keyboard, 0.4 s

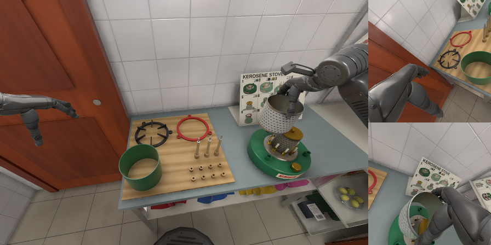R 374 332 425, 0 100 1, 24 -1 97, 96, tips 16 -23 117, 22 112 121, 4 110 125, -13 106 121, -28 102 103. L -385 318 295, 0 100 0, -34 0 -94, 96, tips 15 12 123, 21 -106 124, 4 -106 125, -13 -107 122, -28 -104 102. Base. Head 5 45. Camera 631, 0 71 70, 100 0 0

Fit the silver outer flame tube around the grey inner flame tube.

R> d55 r16 s24 e5 ring 1 -1 0
